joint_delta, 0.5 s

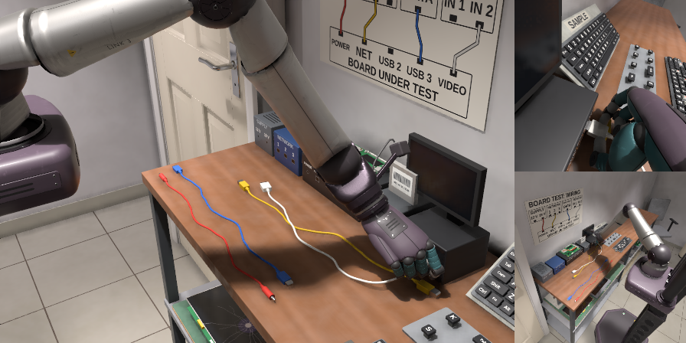R joints 33 74 17 78 69 -39 -16, 623 -300 21, 38 -2 -92, 1 -100 2, 7, tips 15 31 107, 18 61 109, 6 45 62, -10 43 55, -22 42 50. Torso joints 852. Base. Camera 46 -872 637, 39 79 -47, 88 -47 -5

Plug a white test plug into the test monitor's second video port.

R493504504487514496488493t505522487i505477484m500500500r500500500l501499501 B500500500
